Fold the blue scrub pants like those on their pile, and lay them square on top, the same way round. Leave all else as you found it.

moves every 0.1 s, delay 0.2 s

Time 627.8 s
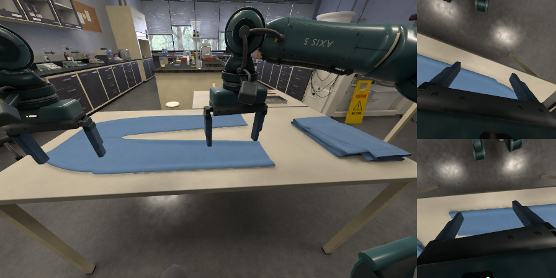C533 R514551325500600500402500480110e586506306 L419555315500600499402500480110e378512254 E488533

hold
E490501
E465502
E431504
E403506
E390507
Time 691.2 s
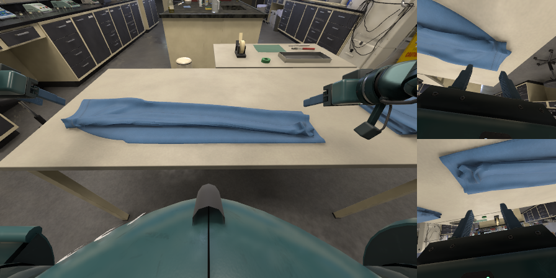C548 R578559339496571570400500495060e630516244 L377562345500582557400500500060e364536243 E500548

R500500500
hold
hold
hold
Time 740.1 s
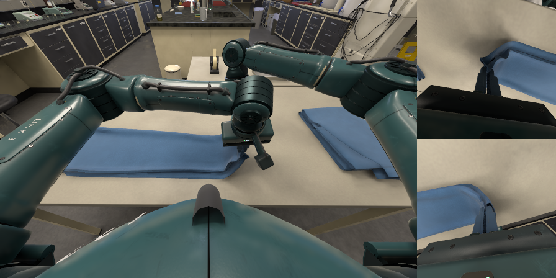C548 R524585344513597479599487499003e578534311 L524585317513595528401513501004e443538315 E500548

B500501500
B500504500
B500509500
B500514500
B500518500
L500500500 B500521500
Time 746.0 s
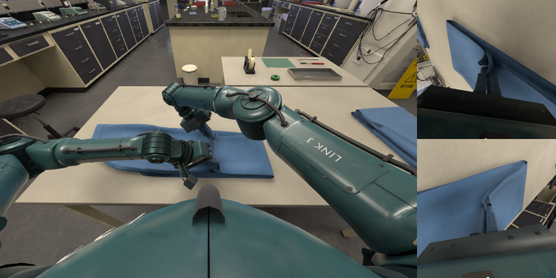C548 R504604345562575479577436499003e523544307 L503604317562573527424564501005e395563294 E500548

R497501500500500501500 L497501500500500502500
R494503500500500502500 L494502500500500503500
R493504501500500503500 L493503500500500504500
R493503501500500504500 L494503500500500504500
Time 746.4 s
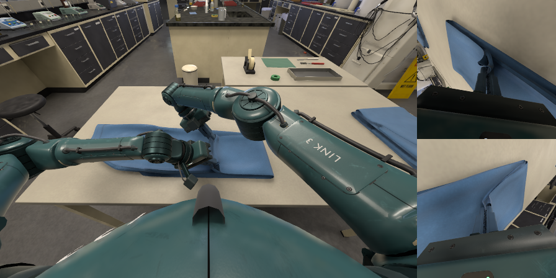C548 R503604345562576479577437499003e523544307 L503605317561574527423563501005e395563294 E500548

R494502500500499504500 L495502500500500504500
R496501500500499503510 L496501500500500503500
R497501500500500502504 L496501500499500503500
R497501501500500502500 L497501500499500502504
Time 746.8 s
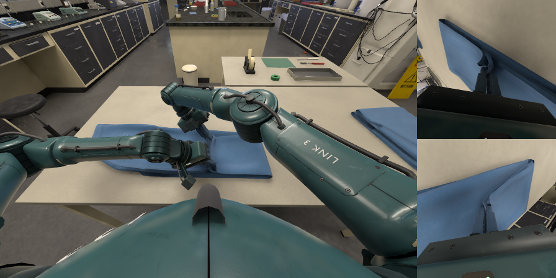C548 R501606345558578479580440499003e522544306 L501606317558577527420560501005e394562294 E500548

R498501500500500502504 L498501500500500501500
R499501500500500501508 L498501500500500501507
R499500500
R498500500500500501505 L499500500500500501505
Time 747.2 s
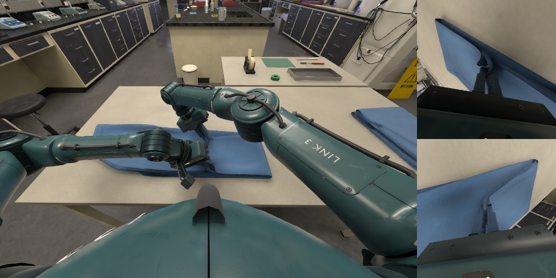C548 R499606345555580479582443500008e523544307 L499606317555579527418557501007e395561295 E500548

hold
R500500500500500501505 L499500500500500501504
R499500500500500501500
R498500500500500501500 L498500500500500501500
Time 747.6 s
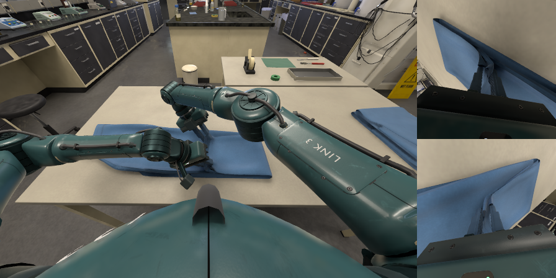C548 R499606345555581479583444500017e523544307 L499606317554580527417556501018e395561295 E500548

R496501500500500503500 L497500500500500503500e501494503
R495501500500500504500 L495501500500500505500
R494500500500500505500 L493501500500500505500
R492500500500500505500 L492500500500500505500
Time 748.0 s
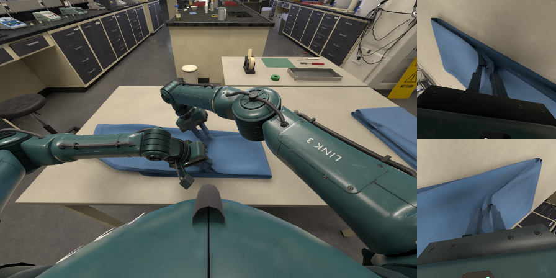C548 R498607345552583479584446500022e523544307 L498606317552581527415553501022e395560295 E500548

R491500500500500505500 L491500500500500505500
R490500500500500505500 L491501500500500505500
R489500500500500505500 L489501500500500505500
R489500500500500505500 L489500500501500505500
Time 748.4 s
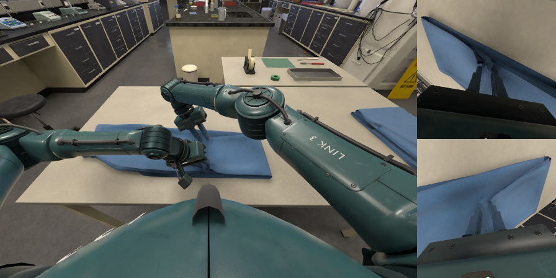C548 R495607345547586479588452500022e524543308 L495607317546585527412548501022e395558296 E500548

R490501500500500505500 L490500500500500505500
R490500500500500505500 L491500500500500505500
R491500500500500505500 L491500500500500505500
R492499500500500505503 L492499500500500505504
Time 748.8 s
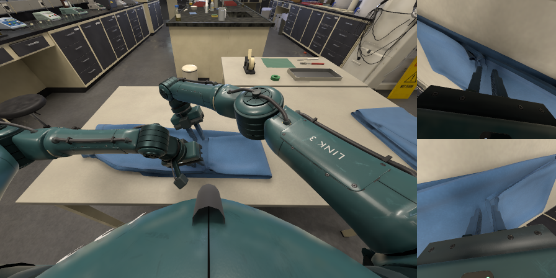C548 R490607345540589479591459500022e523543307 L490607317539588527408540501022e394556296 E500548

R493498501500500506500 L493498500500500506500
R494497501500500506507 L495497500500500506506
R495494500500500506500 L495494500500500506500
R494491500500500506504 L494492500500500506504
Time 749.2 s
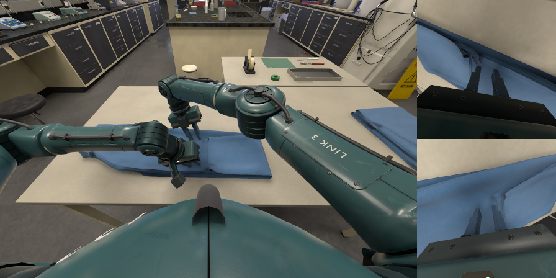C548 R486607345532592479594467500025e524543308 L486606317532591527405533501026e394554297 E500548

R495489500500500505500 L495489500500500505500
R495487500500500505504 L495487500500500505504
R495484500500500506500 L495485500500500506500e507485507
R495483500500500506504 L496483500500500506504
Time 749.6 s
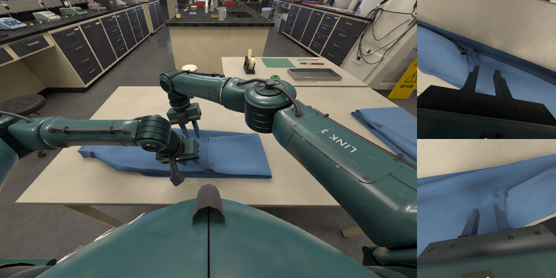C548 R484603345524595479597475500033e528540309 L484603317524593527403525501033e396551299 E500548

R496482499500500506500 L496482500500500506500
R496480500500500506504 L496481500500500506504
R496480500500500506500e509486502 L497480500500500506500
R497481500500500505500 L497481500500499505500
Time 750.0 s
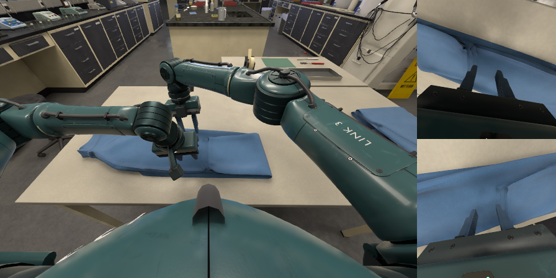C548 R482596345516596479599484500041e533536311 L482596317516595527401516501041e398544302 E500548

R499488500500500503500 L498488500500499503500
hold
R500500500
L500500500
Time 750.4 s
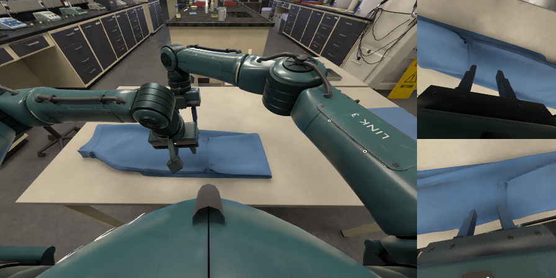C548 R481588345509597479600491500045e536531312 L480588317509596527400509500045e401539304 E500548

B500501500
B501503504
B504508511
B506513519
B508518526
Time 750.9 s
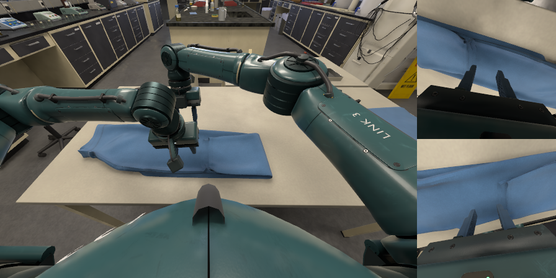C548 R481588345509597479600491500045e536531312 L480588317508596527400509500045e401539304 E500548

B511523532
B513528538
B514531543
B514534547
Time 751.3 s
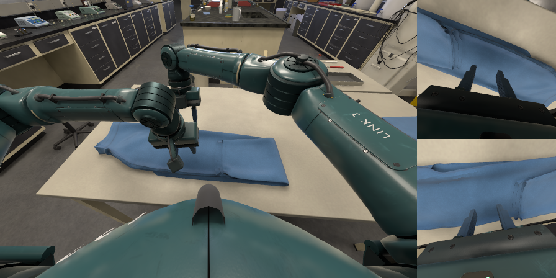C548 R481588345509597479600491500045e534531313 L480588317508596527400509500045e398539303 E500548

B515535550
B515536551
B516537551
L500500500 B516537550
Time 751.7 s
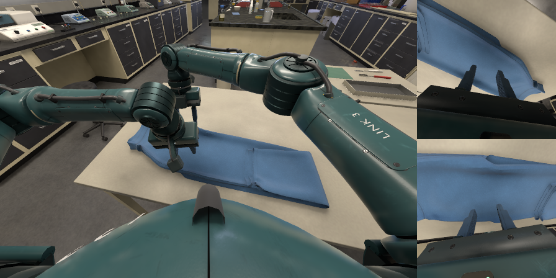C548 R481588345509597479600491500045e533531313 L480588317508596527400509500045e397539303 E500548

B515535549
B514532545
B512529541
R500500500 B511525536
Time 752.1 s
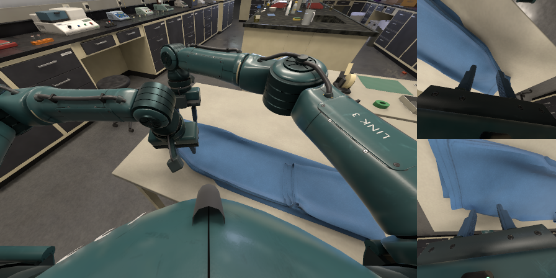C548 R481588345509597479600491500045e533531313 L481588317509596527400509500045e398539302 E500548

B509521530
B508516523
B505511515
B503505508
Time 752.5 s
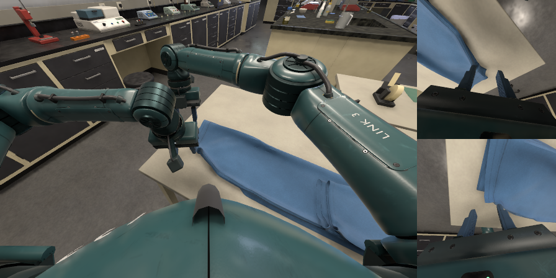C548 R481588345509597479600491500045e535531312 L481588317509596527400509500045e399539303 E500548

hold
hold
hold
hold
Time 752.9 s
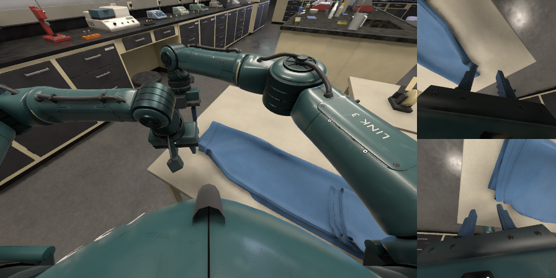C548 R481588345509597479600491500045e536531312 L481588317509596527400509500045e401539304 E500548

hold
hold
R503501503501502500500 L501501504501502500500
R506502506501504500500 L502502507501504500500
R508503509501505500500 L503503510501505500500
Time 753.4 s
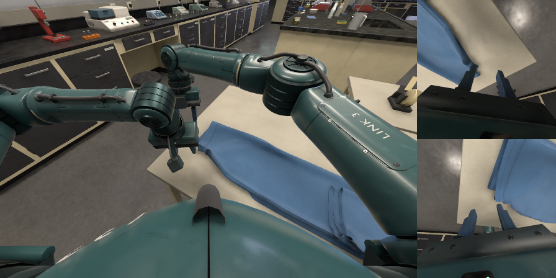C548 R481588345509597479600491500045e536531312 L480588317509596527400509500045e401539304 E500548

R509504510502505499500 L504504512501505499500
R510504511502506499500 L505504512502506499500
R511504512502507499500 L505504513502507500500
R512504513503508500500 L505504515502508500500
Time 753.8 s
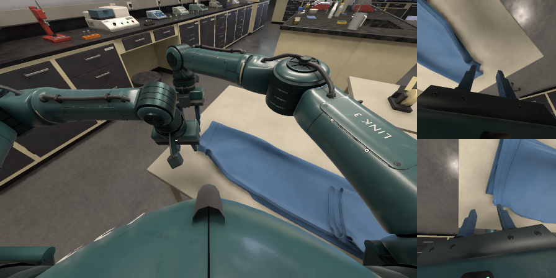C548 R484590348508598481599490493045e538532312 L482590321511595528401509507045e401540304 E500548

R512504513503508500500 L505504516502508499500
R513505514503508499500 L505504516503508499500
R513505514503508499500 L505505516503508499500
R513505514503508499500 L505505516502508499500
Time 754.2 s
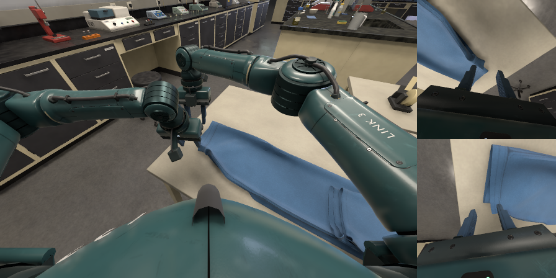C548 R489591354507598484598490481045e542533313 L484591328515594529402509519045e401542304 E500548

R514505514503508499500 L506504516502508499500
R513505514502508500500 L506504516503508500500
R512504514502508500500 L505505515503508500500
R512504513503507499500 L505505514502507499500
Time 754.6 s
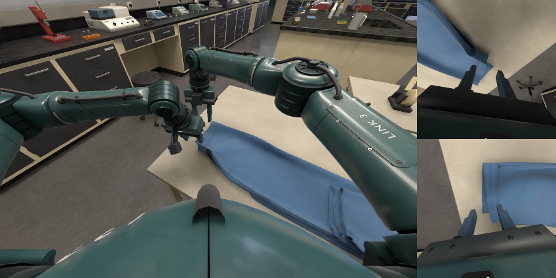C548 R495594360507599487594490469045e544534313 L486593335520593531405510531045e402543304 E500548

R512504512503507499500 L505504514502507499500
R511504512502507500500 L505503513502507499500
R510503510502506500500 L504503511502506500500
R508503508502505499500 L503503510501505500500e501499501
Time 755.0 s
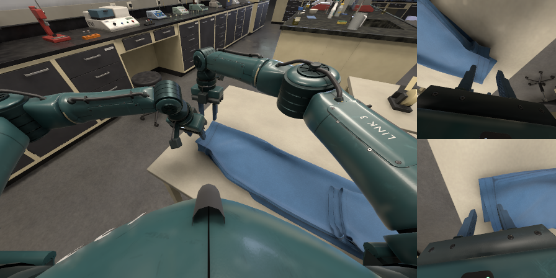C548 R500596366506599490590491458045e546535314 L489596341524592531410509542045e403545305 E500548

R507503507502504499500 L502503508501504500500e501497501
R503502505 L501501505e502499501
hold
hold
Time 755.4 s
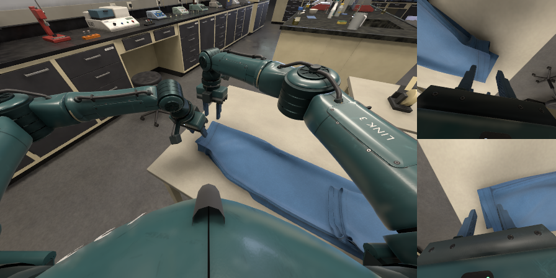C548 R504597369506600493587491451045e546536314 L490597346527591531413509549045e404545305 E500548

L500500500
L500501500
R501504500 L501504501
R501508501 L502507502500500499503
